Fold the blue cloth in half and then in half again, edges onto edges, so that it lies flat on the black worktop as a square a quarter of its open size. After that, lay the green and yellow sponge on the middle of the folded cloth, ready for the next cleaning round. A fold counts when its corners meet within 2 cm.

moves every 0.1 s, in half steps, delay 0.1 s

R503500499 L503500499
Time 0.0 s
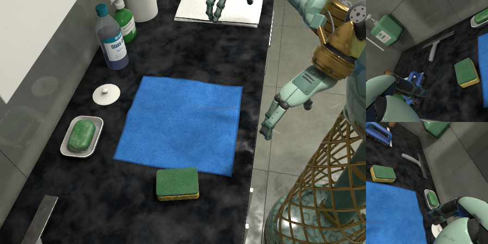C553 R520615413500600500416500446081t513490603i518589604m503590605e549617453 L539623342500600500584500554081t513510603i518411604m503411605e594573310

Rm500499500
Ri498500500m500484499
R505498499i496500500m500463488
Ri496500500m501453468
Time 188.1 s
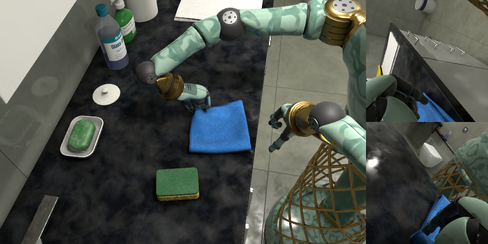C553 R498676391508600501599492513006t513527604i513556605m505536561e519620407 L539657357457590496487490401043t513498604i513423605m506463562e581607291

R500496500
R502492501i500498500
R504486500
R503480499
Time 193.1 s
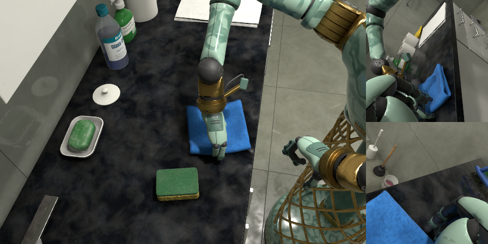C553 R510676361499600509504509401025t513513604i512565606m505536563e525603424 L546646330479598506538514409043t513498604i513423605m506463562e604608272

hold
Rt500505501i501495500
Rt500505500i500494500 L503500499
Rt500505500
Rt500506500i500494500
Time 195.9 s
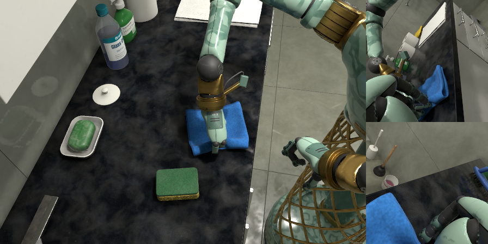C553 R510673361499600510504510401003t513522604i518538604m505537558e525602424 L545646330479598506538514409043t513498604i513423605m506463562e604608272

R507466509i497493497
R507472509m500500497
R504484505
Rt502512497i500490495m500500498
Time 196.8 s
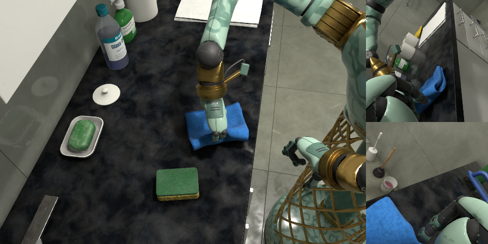C553 R510666363500600510504510401002t512523604i517538604m505538553e528600428 L546646330479598506538514409043t513498604i513423605m506463562e604608272

R501460514497500501500
R502448520496500500500
R501442522496500500500
R502442517496500500500
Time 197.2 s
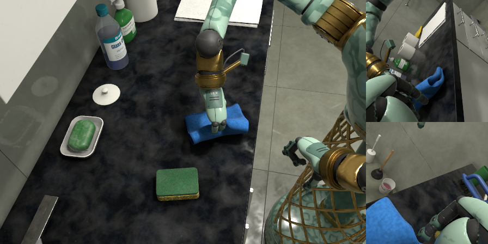C553 R510659365499600508504508400002t512523604i517539604m505538553e530600433 L546646330479598506538514409043t513498604i513423605m506463562e604608272

R500444512
R499446506497500501500
R497450501496500500500
R498454496
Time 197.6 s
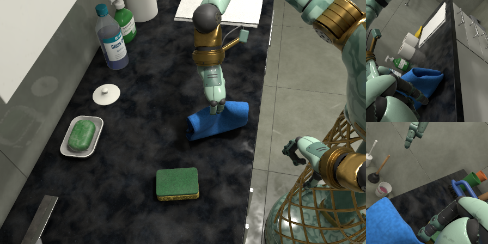C553 R509647368499600504504505400002t512523604i517539604m505538553e533599436 L546646330479598506538514409043t513498604i513423605m506463562e604608272

R497454494497500501500
R497456494497500501500
R499458495496500500500
R500460493
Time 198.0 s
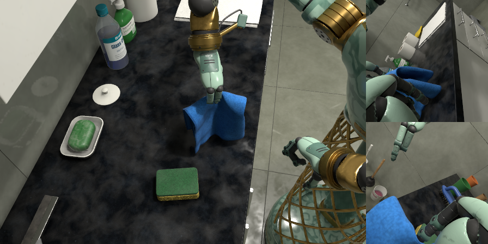C553 R507637367500600502504502400002t512523604i517539604m505538553e534596435 L546646330479598506538514409043t513498604i513423605m506463562e604608272

R499466495
R502480497
R504494498498500499500
hold
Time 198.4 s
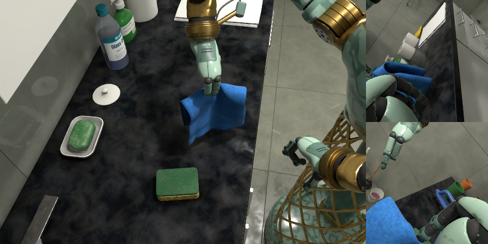C553 R506630366500600501504501400002t512523604i517539604m505538553e534593433 L546646330479598506538514409043t513498604i513423605m506463562e604608272

hold
hold
hold
R504500500
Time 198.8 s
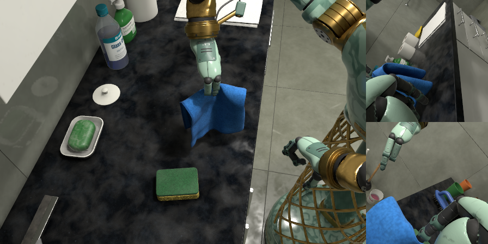C553 R506630366500600500504500400002t512523604i517539604m505538553e534593433 L546646330479598506538514409043t513498604i513423605m506463562e604608272

hold
hold
R504500500
hold
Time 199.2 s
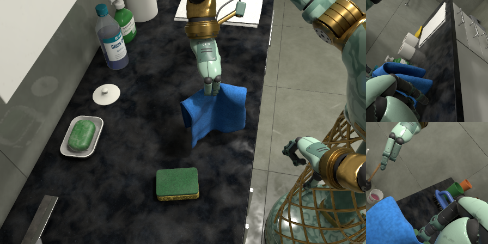C553 R506630366500600500504500400002t512523604i517539604m505538553e534594433 L546646330479598506538514409043t513498604i513423605m506463562e604608272

hold
hold
hold
hold
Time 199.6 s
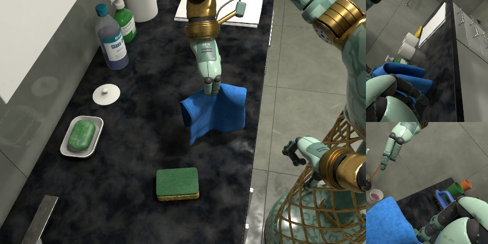C553 R506630366500600500504500400002t512523604i517539604m505538553e534594433 L546646330479598506538514409043t513498604i513423605m506463562e604608272

hold
hold
hold
hold
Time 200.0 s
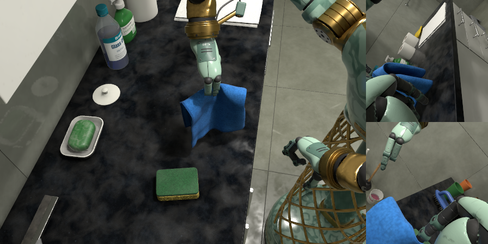C553 R506630366500600500504500400002t512523604i517539604m505538553e534594433 L546646330479598506538514409043t513498604i513423605m506463562e604608272

hold
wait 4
R506498501500492500500 L497502498503500502500
R508498502499484502500 L488506497504502505500
R507498504499474502500 L480508495504502505500
